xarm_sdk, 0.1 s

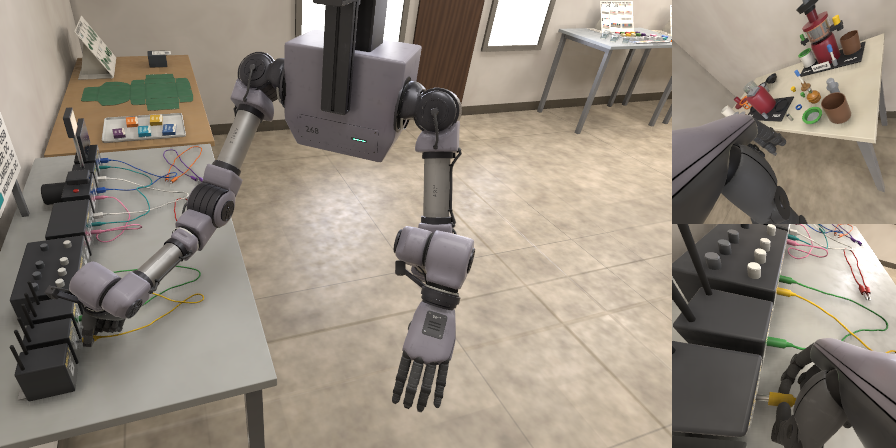R 582 -386 32, 42 -11 -90, -86 -36 -36, 1, tips 15 34 108, 22 55 109, 5 45 62, -12 43 56, -28 40 51. L 521 322 222, 0 0 -100, -100 0 0, 96, tips 15 12 123, 26 -106 124, 5 -106 125, -16 -106 122, -40 -102 103. Base. Camera 1071 345 897, -78 -26 -57, -36 93 6
right.set_servo_cartesian([581.9, -385.6, 32.0, -158.1, -14.4, -73.1])
right.set_gripper_position(11)
right.move_thumb(15.1, 34.0, 108.1)
right.move_index(21.6, 55.2, 109.2)
right.move_middle(5.0, 45.4, 62.5)
right.move_ring(-11.8, 42.7, 56.0)
right.move_little(-27.7, 40.2, 51.0)
left.set_servo_cartesian([521.1, 321.9, 221.9, 180.0, 0.0, -90.0])
left.set_gripper_position(850)
left.move_thumb(15.1, 12.0, 123.1)
left.move_index(25.9, -105.5, 124.4)
left.move_middle(5.0, -106.3, 125.3)
left.move_ring(-16.1, -106.3, 121.7)
left.move_little(-39.7, -102.1, 103.1)
base.move(0.0, 0.0, 0.0)

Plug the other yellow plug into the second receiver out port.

right.set_servo_cartesian([585.2, -387.7, 34.0, -158.0, -14.6, -73.0])
right.set_gripper_position(5)
right.move_thumb(20.3, 52.1, 98.6)
right.move_index(20.6, 38.6, 97.8)
right.move_middle(5.0, 45.4, 62.4)
right.move_ring(-11.9, 42.6, 56.1)
right.move_little(-27.8, 40.1, 51.1)
left.set_servo_cartesian([521.6, 321.5, 222.1, 180.0, 0.0, -90.0])
left.move_thumb(15.0, 12.0, 123.1)
left.move_index(25.9, -105.4, 124.4)
left.move_middle(5.0, -106.2, 125.3)
left.move_little(-39.7, -102.0, 103.2)
base.move(0.0, 0.1, 0.0)
